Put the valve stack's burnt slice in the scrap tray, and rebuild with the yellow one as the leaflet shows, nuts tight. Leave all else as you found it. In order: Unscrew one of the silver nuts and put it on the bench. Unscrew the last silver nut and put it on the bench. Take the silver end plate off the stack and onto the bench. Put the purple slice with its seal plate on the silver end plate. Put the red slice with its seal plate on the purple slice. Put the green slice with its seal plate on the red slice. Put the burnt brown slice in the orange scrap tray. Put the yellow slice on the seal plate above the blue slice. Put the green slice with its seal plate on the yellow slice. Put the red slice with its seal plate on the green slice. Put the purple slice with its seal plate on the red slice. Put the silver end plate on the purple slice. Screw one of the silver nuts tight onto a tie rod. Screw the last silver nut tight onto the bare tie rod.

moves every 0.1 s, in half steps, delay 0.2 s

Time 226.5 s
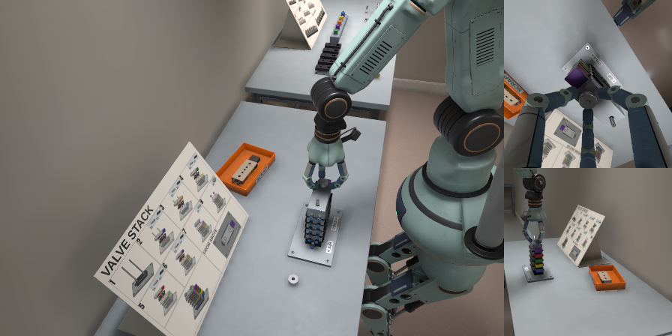C543 R529676420500600500519500402035t500474647i522512646m478512647e587549428

R500500500500382500500
R500500500500382500500
R500500500498388499500
R500500500498432499500
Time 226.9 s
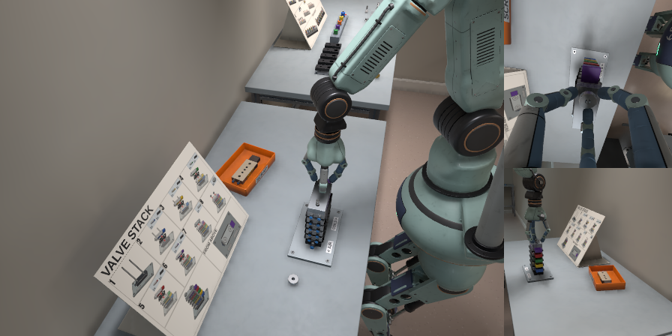C543 R529676420500600500588500453035t500474647i522512646m478512647e587549428

hold
hold
R500500500499500502500
hold
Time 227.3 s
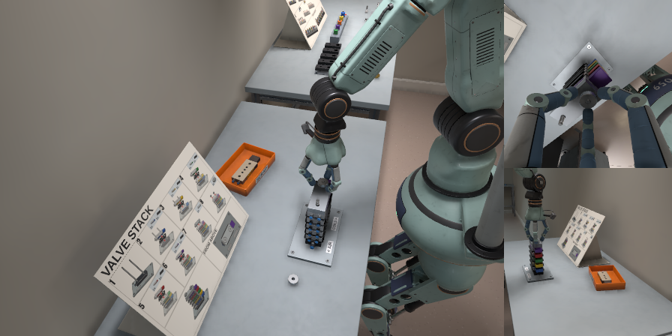C543 R529676420500600500600500493035t500474647i522512646m478512647e587549428

R500500500500500500500
Rt500506500i496498500m504498500
R500500500500502500500
R500500500500506500500t500506500m504497500
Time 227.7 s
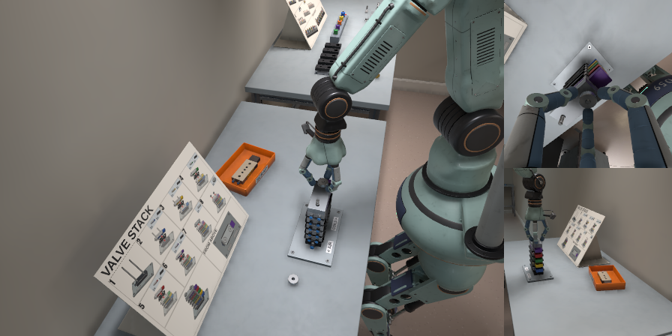C543 R529676420500600500600500493033t500475647i521512646m479512647e587549428

R500500500500510500500t500506500i496498500m505497500
R500500500500514500500t500501500m501500500
R502500501500524500500t500502499i499500500m502499499
R502500501500538500500t500507496i493496496m508495495
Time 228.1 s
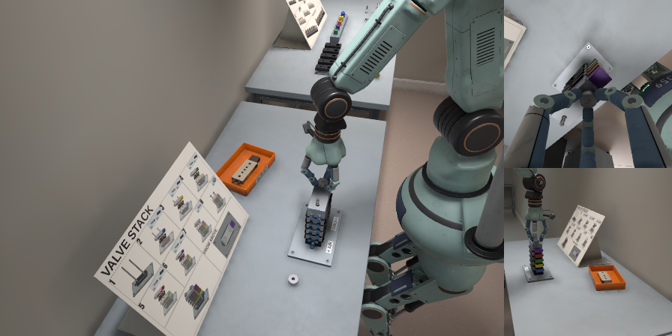C543 R529675420500600500599500486025t500481648i518510647m482511647e587549428

R500500500500560500500t500512495i488493494m514491493
R500500500503584499500t500512494i487493493
R500500500503600499500t500512494i487493493m513491493
R500500500500612500500t500513494i485493492m515490492
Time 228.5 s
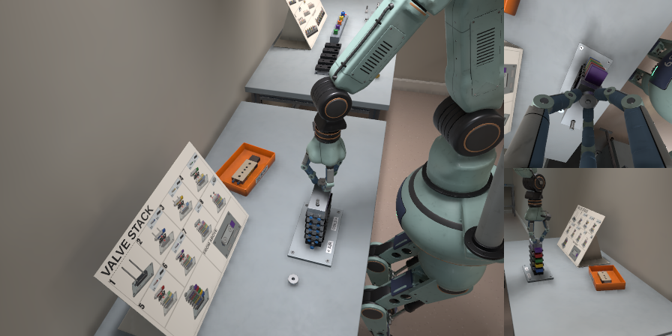C543 R529676420500600500584500445022t500481647i517509646m484510646e587549428

R502500501500616500500t500514494i483492491m516489491
R502498501500618500500
R501498498502618501500t500515493i483492491m517489490
R501500498502618501500
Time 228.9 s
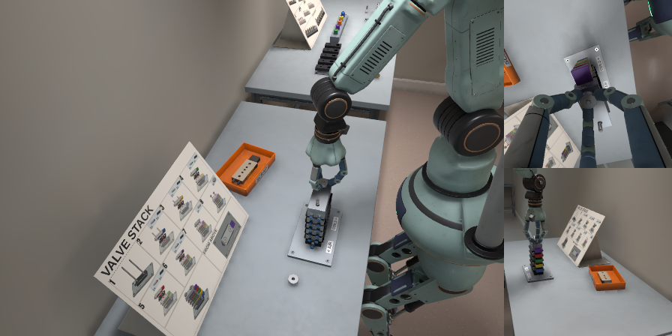C543 R529676420500600500514500401022t500482646i517509646m483509646e587549428

R500500500500618500500
R500498500500618500500
R500498500500616500500
R500500500500618500500
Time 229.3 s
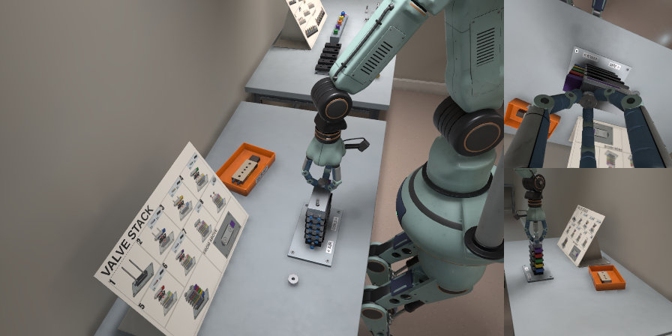C543 R529676420500600500433500426021t500482646i517509646m484510646e587549428

R500500500500618500500
R500498500500618500500
R500498500500618500500
R500500500500618500500
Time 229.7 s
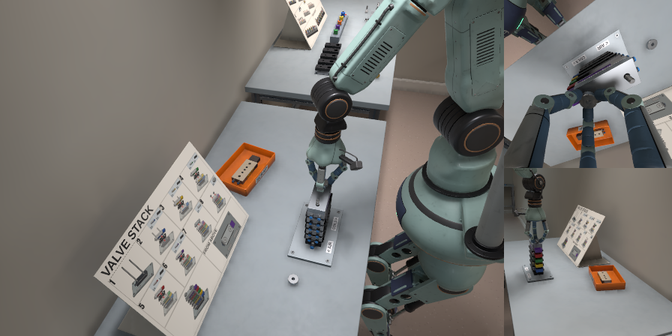C543 R529676420500600500400500505021t500482646i517509646m484510646e587549428

R500500500500618500500
R500498500500618500500
R500498500502620501500
R500500500502616501500
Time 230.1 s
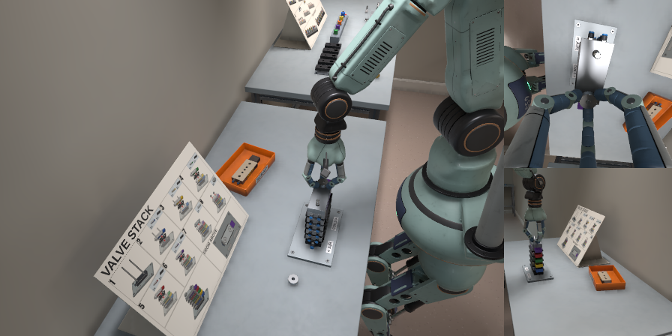C543 R529676420500600500441500581021t500482646i517509646m484510646e587549428

R500500500500616500500
R499498502500618500500
R500498500500618500500
R502500501500618500500
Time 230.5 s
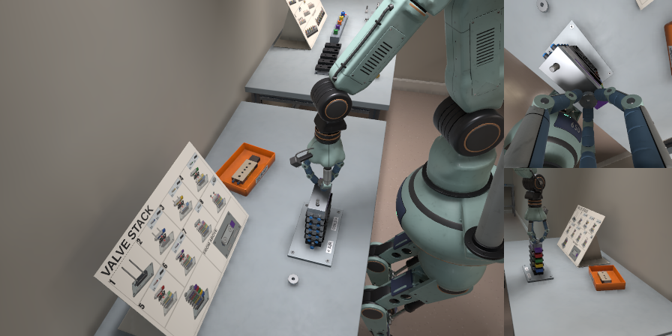C543 R529676420500600500524500597021t500482646i517509646m484509646e587550428

R502500501502618501500
R502498501503608499500
R502498501500568500500i482492491
hold
